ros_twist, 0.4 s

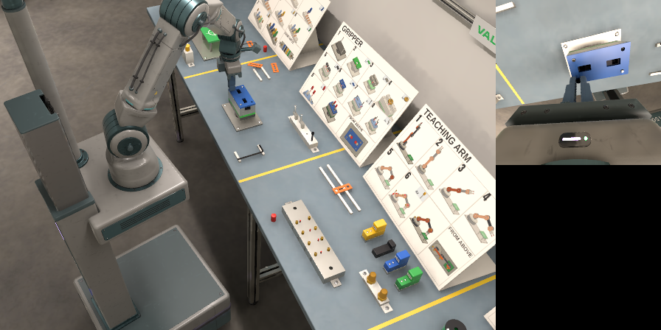R 498 128 108, 1 1 -100, -34 -94 -1, 8. Base. Camera -222 -993 1160, 39 55 -74, 82 -58 0

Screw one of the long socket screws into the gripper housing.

twist: {linear: {x: 0.000, y: 0.000, z: -0.002}, angular: {x: 0.01, y: 0.01, z: -1.35}}
gripper: {position: 0.000}
cmd_vel: {linear: {x: 0.000, y: 0.000}, angular: {z: 0.000}}
